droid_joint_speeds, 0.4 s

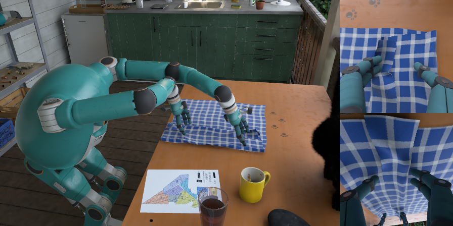R joints 133 22 -91 88 82 -74 10, 499 145 20, 32 7 -95, 2 100 8, 68, tips 0 -47 145, 12 38 146, -12 38 147. L joints 117 37 -78 51 -110 70 -48, 773 113 20, 45 7 -89, -2 -100 -8, 69, tips 0 47 145, 12 -38 147, -12 -39 146. Torso joints 312. Camera 736 -1013 783, -22 83 -50, 97 24 -4

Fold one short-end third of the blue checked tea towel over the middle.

[0.01, -0.07, 0.00, -0.08, 0.02, -0.03, -0.02, 0.34, 0.000, -0.005, 0.002, 0.000, 0.012, 0.000, 0.000, 0.011, 0.000, -0.02, 0.06, 0.02, 0.05, 0.02, -0.02, 0.00, 0.33, 0.000, 0.004, -0.001, 0.000, -0.012, 0.000, 0.000, -0.019, 0.000, 0.000]
